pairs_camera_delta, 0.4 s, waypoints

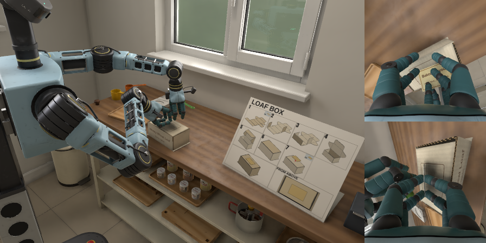R -71 -7 1256, 58 40 71, -54 84 -3, 0, tips 18 -7 128, 19 4 127, -19 5 128, -19 -6 128. L -22 -31 1289, 4 84 53, 24 51 -83, 23, tips 18 20 131, 19 -20 131, -19 -20 131, -19 19 131. Base. Camera 718, 2 -87 -48

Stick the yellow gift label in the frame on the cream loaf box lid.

R: position x=+2 y=+3 z=+2 rotation rx=+0.1 ry=-0.1 rz=-0.1 thumb thumb_x=+0 thumb_y=+4 thumb_z=-2 index index_x=+0 index_y=-6 index_z=-3 middle middle_x=+0 middle_y=-9 middle_z=-5 ring ring_x=+0 ring_y=+10 ring_z=-5 | L: position x=+0 y=+0 z=-1 rotation rx=-0.3 ry=-6.7 rz=-4.3 grip=-1 thumb thumb_x=+0 thumb_y=+0 thumb_z=+0 index index_x=+0 index_y=+0 index_z=+0 middle middle_x=+0 middle_y=+0 middle_z=+0 ring ring_x=+0 ring_y=-1 ring_z=+0 | base forward=+0 left=+0 turn_left=+0.0
